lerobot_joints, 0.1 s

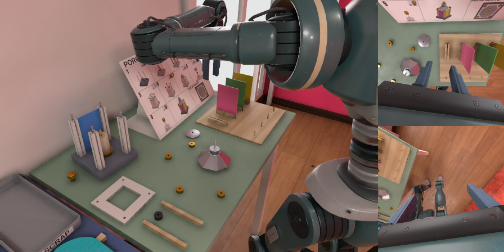R joints 92 52 -62 120 -73 115 -109, 357 -215 383, 0 0 -100, 0 -100 0, 110. L joints 74 58 -74 104 -98 95 80, 451 282 208, 0 0 -100, 57 -82 0, 39. Torso joints 455. Base. Camera -458 493 614, 82 -12 -55, -15 -99 0
{"right_j1.pos": 92.3, "right_j2.pos": 52.4, "right_j3.pos": -62.0, "right_j4.pos": 119.6, "right_j5.pos": -72.9, "right_j6.pos": 114.9, "right_j7.pos": -108.7, "right_grip.pos": 100, "left_j1.pos": 73.8, "left_j2.pos": 57.6, "left_j3.pos": -73.9, "left_j4.pos": 104.3, "left_j5.pos": -97.8, "left_j6.pos": 94.6, "left_j7.pos": 80.2, "left_grip.pos": 35, "t1.pos": 454.8, "forward.pos": 0.0, "left.pos": 0.0, "turn_left.pos": 0.0}

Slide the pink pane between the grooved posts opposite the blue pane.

{"right_j1.pos": 92.3, "right_j2.pos": 52.4, "right_j3.pos": -62.0, "right_j4.pos": 119.6, "right_j5.pos": -72.9, "right_j6.pos": 114.9, "right_j7.pos": -108.7, "right_grip.pos": 100, "left_j1.pos": 73.6, "left_j2.pos": 54.7, "left_j3.pos": -73.9, "left_j4.pos": 102.6, "left_j5.pos": -98.9, "left_j6.pos": 94.4, "left_j7.pos": 87.0, "left_grip.pos": 35, "t1.pos": 454.8, "forward.pos": 0.0, "left.pos": 0.1, "turn_left.pos": 0.0}
